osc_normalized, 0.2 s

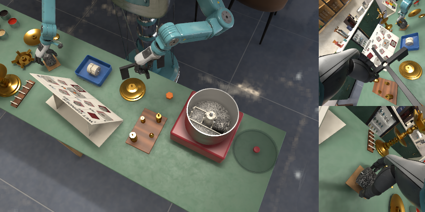R 502 -387 51, -13 -5 -99, 88 -47 -9, 76, tips 16 1 125, 21 92 126, 4 93 125. L 477 264 373, 0 1 -100, -72 69 0, 8, tips 15 -35 125, 21 -58 125, 4 -58 124. Base. Camera 990 607 1360, -35 -19 -92, -45 89 -2

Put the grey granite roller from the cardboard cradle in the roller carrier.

[0.002, -0.003, -0.029, 0.000, 0.000, 0.000, -0.59, 0.000, 0.000, 0.000, 0.000, 0.000, 0.000, 0.000, 0.000, 0.000, 0.000, 0.000, 0.000, 0.000, 0.000, 0.000, 1.00, 0.000, 0.000, 0.000, 0.000, 0.000, 0.000, 0.000, 0.000, 0.000, 0.000, 0.000, 0.000]
